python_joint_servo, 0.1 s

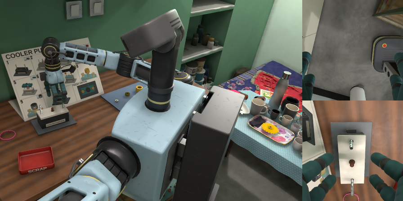R joints 81 27 -69 68 -104 103 66, 576 -173 137, -1 -1 -100, -89 46 1, 50, tips 19 -33 131, 19 33 131, -19 33 131, -19 -33 131. L joints 30 119 -27 112 -65 86 -83, 338 472 221, 0 0 -100, 0 -100 0, 112, tips 19 66 131, 19 -66 131, -19 -66 131, -19 66 131. Torso joints 642. Base. Camera -160 576 811, 32 -78 -55, -89 -44 11
right.servo_j([1.411, 0.467, -1.200, 1.191, -1.818, 1.801, 1.150])
right.gripper.move(0.050)
right.move_thumb(0.019, -0.033, 0.131)
right.move_index(0.019, 0.033, 0.131)
right.move_middle(-0.019, 0.033, 0.131)
right.move_ring(-0.019, -0.033, 0.131)
left.servo_j([0.532, 2.081, -0.478, 1.955, -1.126, 1.509, -1.452])
left.gripper.move(0.112)
left.move_thumb(0.019, 0.066, 0.131)
left.move_index(0.019, -0.066, 0.131)
left.move_middle(-0.019, -0.066, 0.131)
left.move_ring(-0.019, 0.066, 0.131)
torso.move(0.642)
base.move(0.000, 0.000, 0.000)

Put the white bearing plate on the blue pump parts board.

right.servo_j([1.413, 0.404, -1.214, 1.127, -1.836, 1.769, 1.153])
right.move_thumb(0.019, -0.033, 0.132)
right.move_index(0.019, 0.034, 0.131)
right.move_ring(-0.019, -0.034, 0.131)
left.servo_j([0.534, 2.081, -0.478, 1.955, -1.125, 1.509, -1.452])
